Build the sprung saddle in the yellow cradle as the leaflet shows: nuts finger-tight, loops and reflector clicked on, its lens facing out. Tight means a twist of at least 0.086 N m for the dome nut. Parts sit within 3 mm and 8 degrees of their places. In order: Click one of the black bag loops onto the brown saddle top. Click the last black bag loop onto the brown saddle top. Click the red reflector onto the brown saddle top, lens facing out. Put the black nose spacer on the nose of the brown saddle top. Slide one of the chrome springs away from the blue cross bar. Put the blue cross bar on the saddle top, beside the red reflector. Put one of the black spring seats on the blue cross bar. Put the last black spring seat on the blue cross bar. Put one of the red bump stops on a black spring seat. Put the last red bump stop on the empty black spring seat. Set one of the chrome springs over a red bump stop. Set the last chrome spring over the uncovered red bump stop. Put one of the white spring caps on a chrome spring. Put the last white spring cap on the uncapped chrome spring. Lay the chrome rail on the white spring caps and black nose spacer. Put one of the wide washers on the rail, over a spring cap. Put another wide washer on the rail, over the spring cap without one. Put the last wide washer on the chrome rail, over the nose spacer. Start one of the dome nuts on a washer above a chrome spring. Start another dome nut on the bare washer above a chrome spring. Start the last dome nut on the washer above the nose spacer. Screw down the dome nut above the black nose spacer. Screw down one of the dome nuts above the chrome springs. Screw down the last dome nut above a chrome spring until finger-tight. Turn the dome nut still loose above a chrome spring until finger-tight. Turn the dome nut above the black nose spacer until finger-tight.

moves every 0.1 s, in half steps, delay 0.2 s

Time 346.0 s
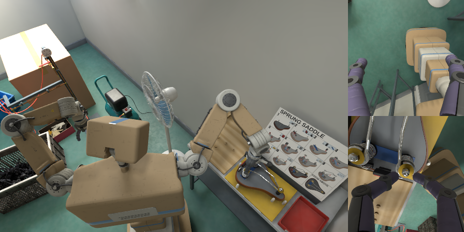C550 R579764375500600500453500412022t500480646i500519646e544664403 L369736413500600500599500513126t500575646i500426647e327663379

R498496496500430500500
R498498498500452500500
R500498498502470500500
hold
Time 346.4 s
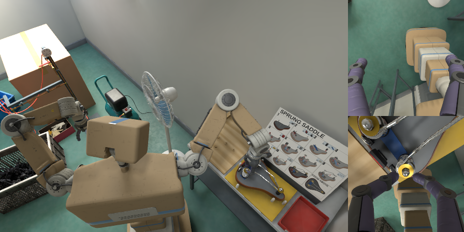C550 R579764375500600499511499401022t500480646i500519646e543666405 L369736413500600500599500513126t500575646i500426647e327663379

R498496498500496500500
hold
hold
hold
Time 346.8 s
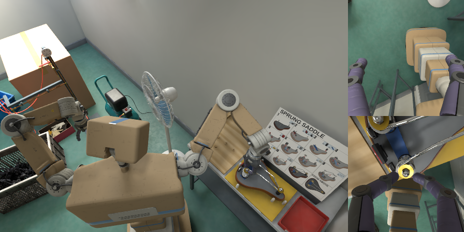C550 R579764375500600500525500403022t500480646i500519646e544666405 L369736413500600500599500513126t500575646i500426647e327663379

Rt500493503i500508503
Rt500478505i500526505
Rt500460503i500543502
Rt500458498i500545497
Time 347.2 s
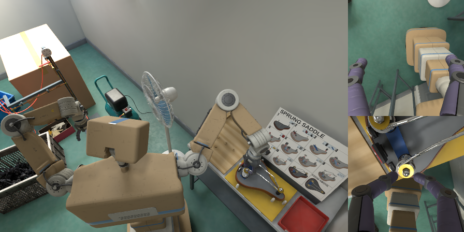C550 R579764375500600500525500403031t500476648i500523648e544666405 L369736413500600500599500513126t500575646i500426647e327663379

Rt500468495i500532495
hold
Rt500493498
hold
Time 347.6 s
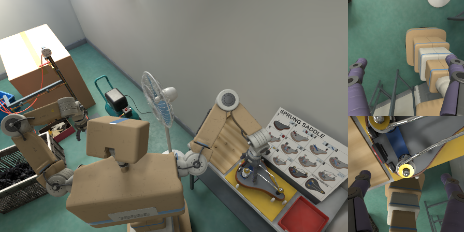C550 R579764375500600500525500403125t500429647i500571648e544666405 L369736413500600500599500513126t500575646i500426647e327663379

hold
Rt500506500i500494500
R498500498t500512500i500488500
Rt500511500i500489500
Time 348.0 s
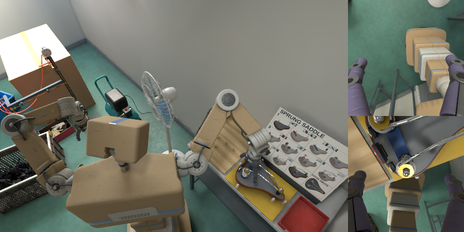C550 R579764375500600500525500403126t500425646i500574647e544666405 L369736413500600500599500513126t500575646i500426647e327663379

R500502496500502500500t500509499i500490499
Rt500507499i500490499
R498500498t500506500i500489500
R498500498t500506500i500488500
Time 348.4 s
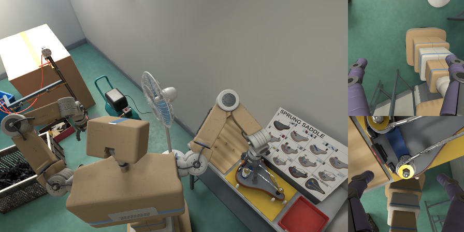C550 R579765375500600500524500403103t500440646i500559647e544667405 L369736413500600500599500513126t500575646i500426647e327663379

Rt500507500i500488497
R498500496t500507500i500488493
R498500496500502500500t500508500i500487486
R498500498t500508498i500488487
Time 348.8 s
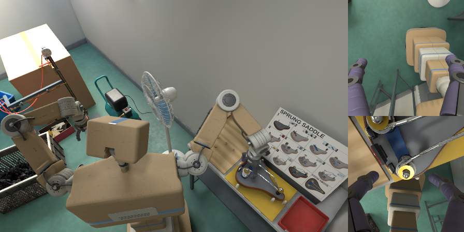C550 R579766375500600500524500403083t500447646i500546646e544667405 L369736413500600500599500513126t500575646i500426647e327663379

R498500498t500508495i500489491
R498500498t500508492i500490497
R500500496t500510489i500490499
R500500496t500511489i500495500
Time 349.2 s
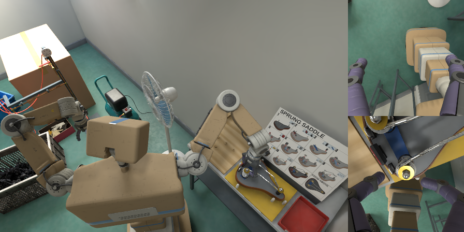C550 R579766375500600499523500403054t500458643i500529631e544668405 L369736413500600500599500513126t500575646i500426647e327663379

R498502498t500509492i500495499e500496496
R498502498502502500500t500507496i500496500e500496496
R498502498t500505499i500496500
R498508498t500505500
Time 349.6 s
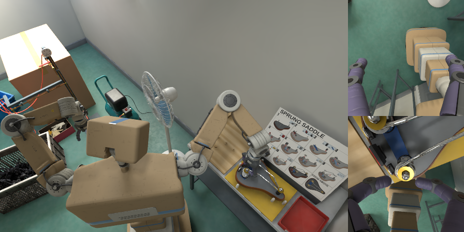C550 R579767375500600500523500403033t500471630i500521631e545668405 L369736413500600500599500513126t500575646i500426647e327663379

R498518498t500503500i500499500
R500520498t500505499i500495498
R500516498t500504500i500499500
R498506496t500505500i500501500
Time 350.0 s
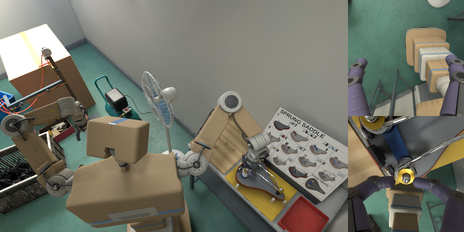C550 R579771375500600500522500403025t500476630i500518631e546669405 L368736413500600500599500513126t500575646i500426647e327663379

Rt500503499i500496498
Rt500503498i500494497
Rt500501499i500495498
Rt500505498i500490496
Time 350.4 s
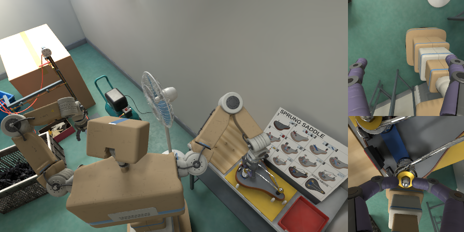C550 R579772375500600500522500403016t500482629i500515629e548670405 L368736413500600500599500513126t500575646i500426647e327663379

Rt500509496i500484492
Rt500511494i500481489
hold
Rt500513494i500479487
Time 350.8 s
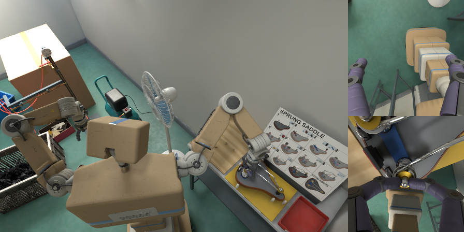C550 R579772374500600500522500403009t500485628i500511628e548670405 L369736413500600500599500513126t500575646i500426647e327663379

hold
R498498500500500500500t500513493i500478486
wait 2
R498500500500532500500
R498500500500562500500
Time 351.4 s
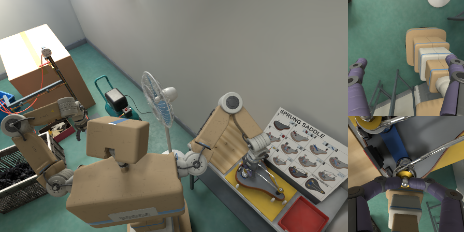C550 R579772374500600500522500403009t500486629i500511629e547670405 L368736413500600500599500513126t500575646i500426647e327663379

R498500500500576500500
R498500500500576500500
R498500500500576500500
R498500500500578500500
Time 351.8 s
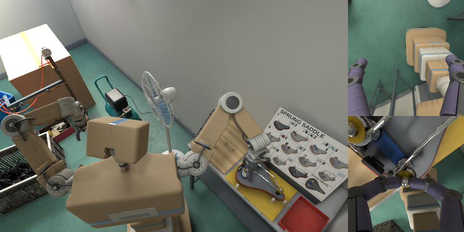C550 R579772374500600500486500401009t500486629i500511629e547670405 L368736413500600500599500513126t500575646i500426647e327663379

R500500500500578500500e499488492
R500500500500578500500
R500500498500578498500
R500500498500578498500
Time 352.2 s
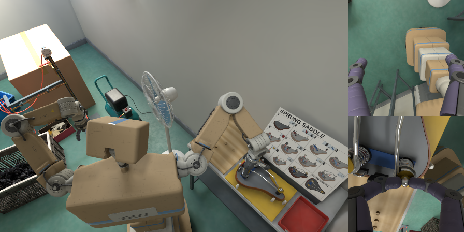C550 R579772374500600500436499423009t500486629i500511629e547668403 L368737413500600500599500513126t500575646i500426647e327663379

R500500498500580500500
R500500498500574500500
R502500498500546500500
R502500498500520500500
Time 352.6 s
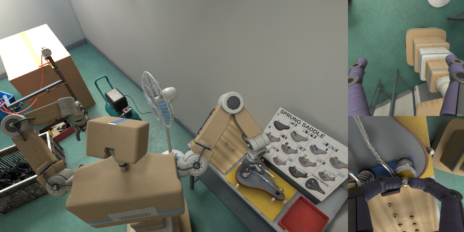C550 R579772375500600500405500469009t500486629i500511629e547667402 L368737413500600500599500513126t500575646i500426647e327663379

hold
hold
Rt500509495i500482489
Rt500503498i500493497
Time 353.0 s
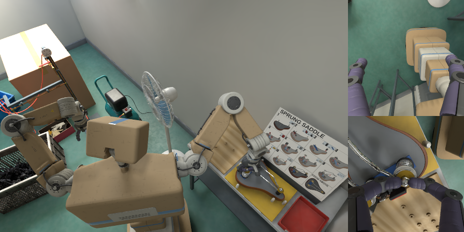C550 R579772375500600500401500490009t500486629i500511630e547666402 L368737413500600500599500513126t500575646i500426647e327663379

Rt500499500i500501500
Rt500497500i500503500
Rt500495500i500504500
hold
Rt500499500
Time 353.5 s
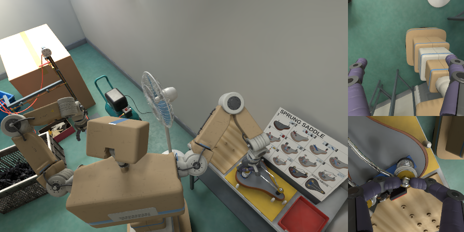C550 R579772375500600500401500490011t500485629i500513630e547666402 L368736413500600500599500513126t500575646i500426647e327663379

Ri500501500
R498496496500492500500
R498496496500460500500
R498496498502426500500i500502500
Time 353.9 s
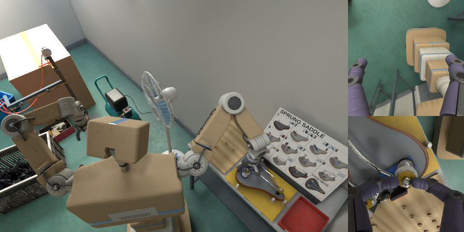C550 R579772375500600500401500489017t500482629i500515630e548667402 L369736413500600500599500513126t500575646i500426647e327663379

R498498498502408500500t500500501i500502501e498504506
R498498498500402500500
R498496498500404500500
R498496498500402500500
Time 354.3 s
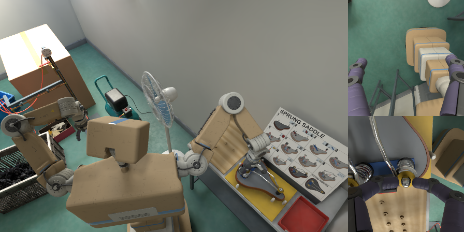C550 R579772375500600500420500440018t500482629i500517630e548668403 L369736413500600500599500513126t500575646i500426647e327663379

R498498496500404500500
R500498498502404500500
R500498498502406500500e502504502
R500498498500406500500
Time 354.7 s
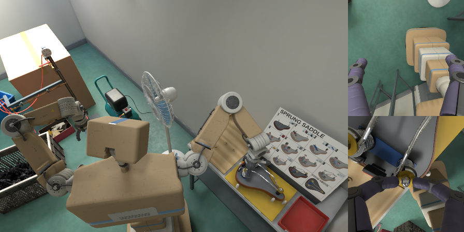C550 R579772375500600499479499402019t500482630i500517630e547670405 L368736413500600500599500513126t500575646i500426647e327663379

R498498498500404500500
R498498498502410500500i500501501
R498498496502442500500
hold
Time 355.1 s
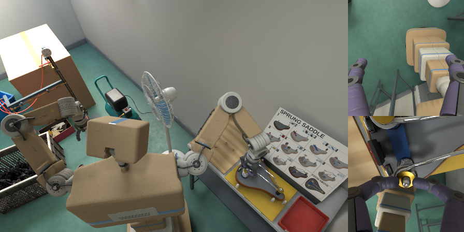C550 R579772375500600500547500412019t500482630i500517630e547671406 L369736413500600500599500513126t500575646i500426647e327663379

Ri500502501
Rt500505501i500496501
hold
R498498498500506500500i500495500
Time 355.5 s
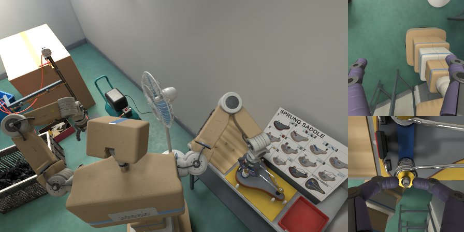C550 R579772375500600500561500421019t500482630i500517630e547672406 L369736413500600500599500513126t500575646i500426647e327663379

R498498498500532500500t500498500i500495500
R500498498500562500500t500501498i500496498
R500500498500578500500t500507495i500488493e498490496
R498498498500582500500t500514492i500481487
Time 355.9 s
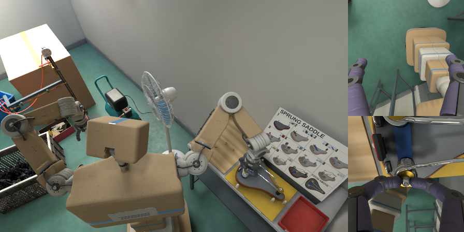C550 R579772375500600500548500412012t500485630i500513631e547672406 L368736413500600500599500513126t500575646i500426647e327663379

R496498498500582500500t500514492i500479486
R496498498500580500500t500515491
R498498498500568500500i500478485
R498498498500554500500
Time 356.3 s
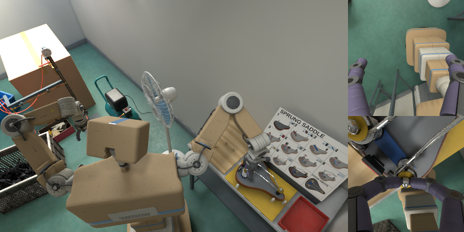C550 R579772375500600500490500400010t500486629i500513630e547670405 L369736413500600500599500513126t500575646i500426647e327663379

R498498498500548500500
R498498498500548500500
R498498498500548500500
R498498498500544498500
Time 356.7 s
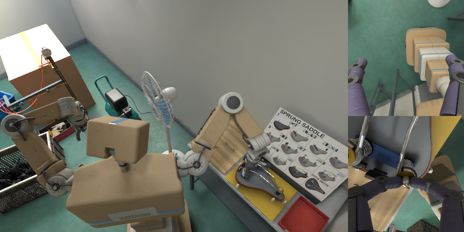C550 R579772375500600500452500412010t500486629i500513630e548669404 L368736413500600500599500513126t500575646i500426647e327663379

R498498498500528498500
R498498498500510500500e498494496
hold
hold
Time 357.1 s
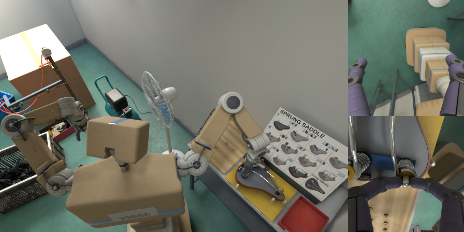C550 R579772375500600500431500427010t500486629i500513630e547669404 L369736413500600500599500513126t500575646i500426647e327663379

hold
Rt500511494i500482489
Rt500504498i500493497
Rt500499500i500501500
Rt500497500i500503500
Rt500496500i500504500
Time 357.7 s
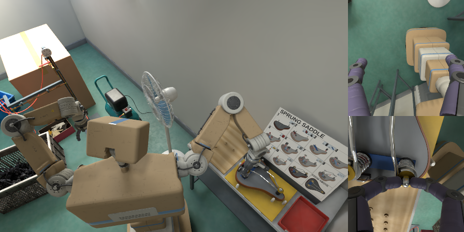C550 R579772375500600500431500427010t500486629i500513630e547668403 L369736413500600500599500513126t500575646i500426647e327663379

hold
Rt500499500
hold
R500496498500496500500
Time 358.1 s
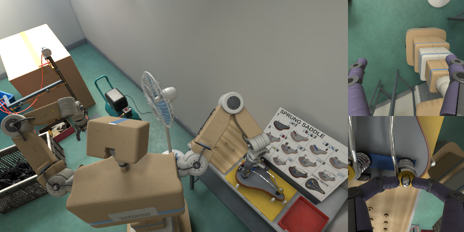C550 R579772375500600500431500427017t500482629i500516630e547668403 L369736413500600500599500513126t500575646i500426647e327663379

R500496498500474500500
R498498496500450500500i500501500
R498498496500438500500
R498498498502440500500
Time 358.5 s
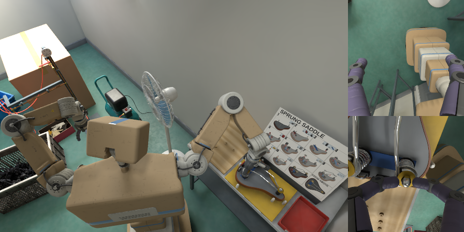C550 R579772375500600500441500419018t500482629i500517630e547668403 L369736413500600500599500513126t500575646i500426647e327663379

R500496498502460500500
Ri500501501
hold
R498498498t500505500i500495500
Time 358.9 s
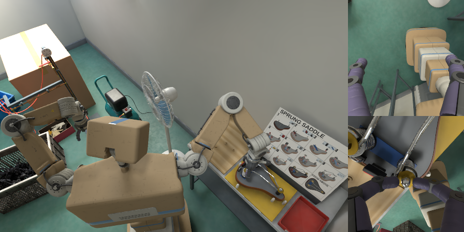C550 R579772375500600500473500404019t500482629i500517630e547669404 L369736413500600500599500513126t500575646i500426647e327663379

hold
Ri500495500
Rt500498500i500495500
Rt500501499i500496498
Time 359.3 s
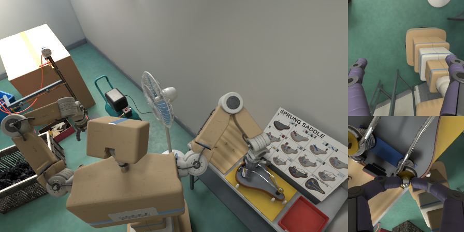C550 R579772375500600500472500404012t500486630i500514630e547669404 L368736413500600500599500513126t500575646i500426647e327663379

Rt500507496i500488493
Rt500513492i500482487
Rt500513492i500480487
R498496498500502500500t500514492i500479486
R498496498500518500500
R498496498500534500500i500478486
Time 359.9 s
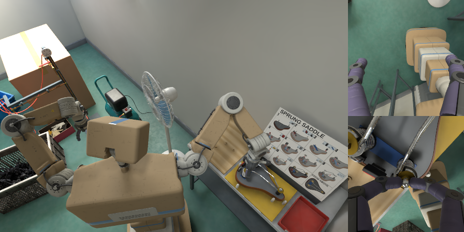C550 R579772375500600500472500404009t500487629i500512630e548669404 L369736413500600500599500513126t500575646i500426647e327663379

R498498498500542500500
R498498498500542500500
R498498498500542500500
R498498498500540498500
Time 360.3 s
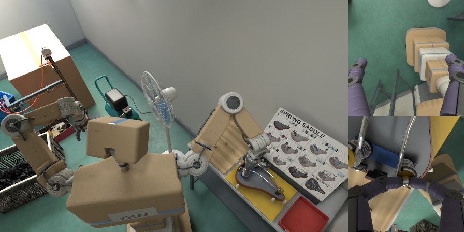C550 R579772375500600500450500413008t500487629i500512630e547669404 L368736413500600500599500513126t500575646i500426647e327663379

R498498498500526498500
hold
hold
hold
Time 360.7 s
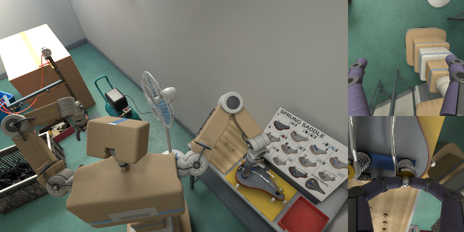C550 R579772375500600500432500427008t500487629i500512630e547669404 L369736413500600500599500513126t500575646i500426647e327663379

R498498498500514500500
R498498498500528500500e502492494
R498498498500534500500
R498498498500532500500
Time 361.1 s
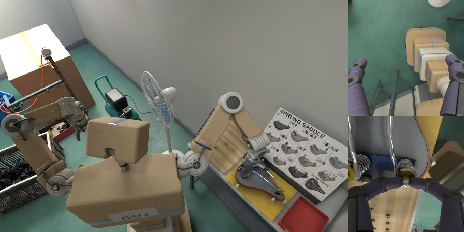C550 R579772375500600500429500429008t500487629i500512630e547669404 L369736413500600500599500513126t500575646i500426647e327663379

R498498498500520500500
hold
hold
hold
